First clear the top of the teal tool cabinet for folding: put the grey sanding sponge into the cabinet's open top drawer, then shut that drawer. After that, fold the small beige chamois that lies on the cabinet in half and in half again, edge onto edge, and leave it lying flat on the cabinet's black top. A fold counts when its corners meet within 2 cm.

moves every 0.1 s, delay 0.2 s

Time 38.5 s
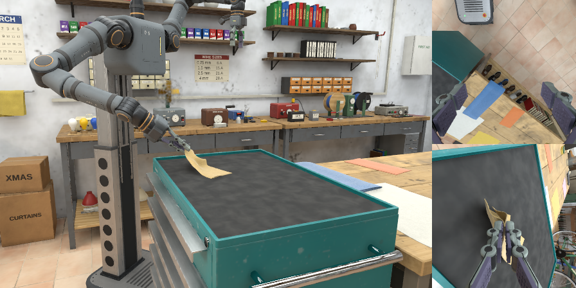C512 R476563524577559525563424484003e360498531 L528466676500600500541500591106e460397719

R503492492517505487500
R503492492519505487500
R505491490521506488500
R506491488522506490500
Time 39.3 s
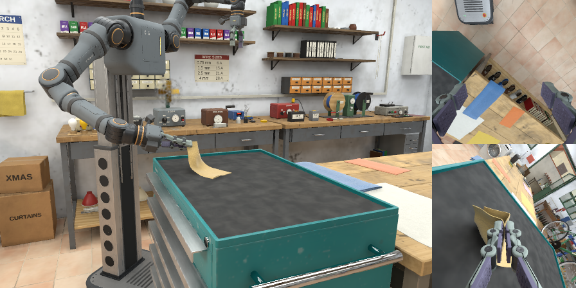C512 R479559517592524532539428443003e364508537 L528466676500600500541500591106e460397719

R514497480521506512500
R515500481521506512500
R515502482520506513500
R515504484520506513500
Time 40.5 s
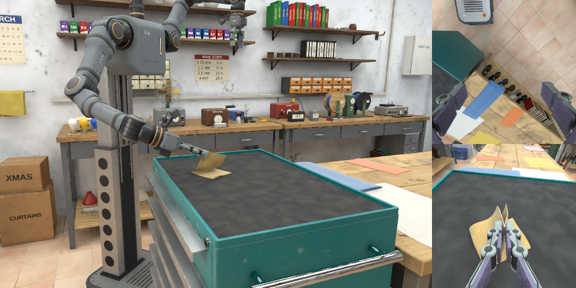C512 R493563501585541534538497408003e386515535 L528466676500600500541500591106e460397719

R507514495512509516500
R506513497511508515500
R505510498509507512500
R503508499507505510500
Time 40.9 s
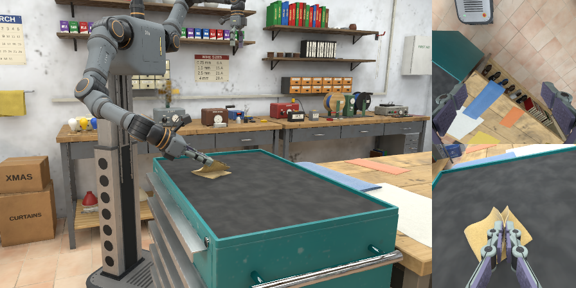C512 R496568498579551533527519406003e394516535 L528466676500600500541500591106e460397719

R501504499504504506500
R500502500
hold
hold
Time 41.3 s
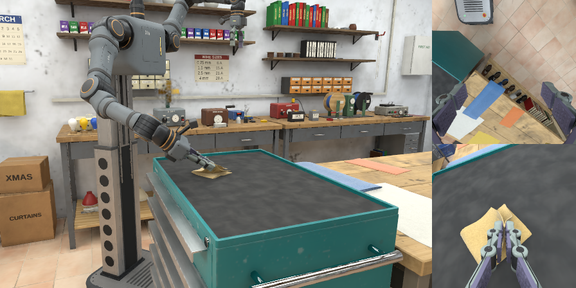C512 R497571498575557533519529406003e399516535 L528466676500600500541500591106e460397719

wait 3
R499499501
hold
hold
R501499499
R502499498500500500515
hold
R501499499
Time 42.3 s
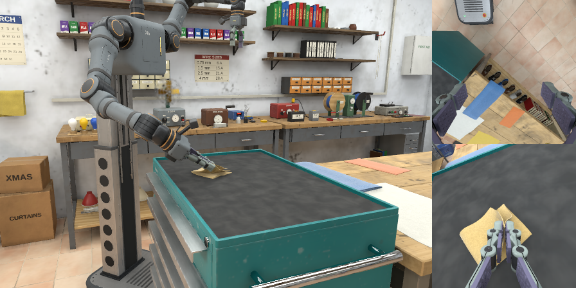C512 R498571498575557533519529406003e399516535 L528466676500600500541500591106e460397719

hold
R498497500
R493491498
R486485495
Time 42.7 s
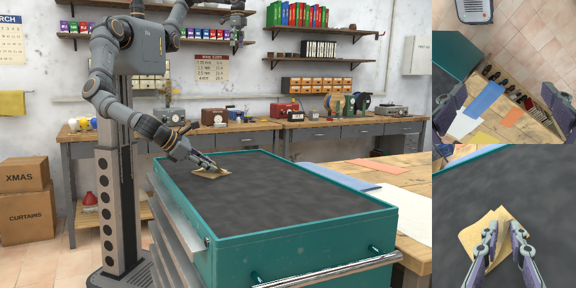C512 R498571497575557533519529406018e401516535 L528466676500600500541500591106e460397719

R481480493
R480479493
R485484495
hold
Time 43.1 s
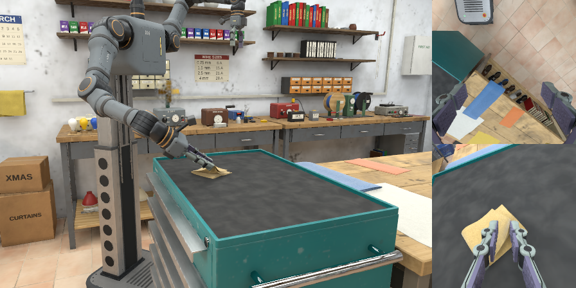C512 R495567495575558532519529406018e397515533 L528466676500600500541500591106e460397719

hold
hold
hold
hold
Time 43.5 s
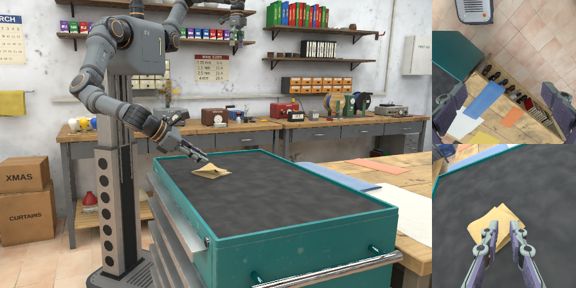C512 R492564494575557533519529406018e392513531 L528466676500600500541500591106e460397719

R500499503498499503506
R501499505496498507516
R503499508493497511500
R505499510491497515519
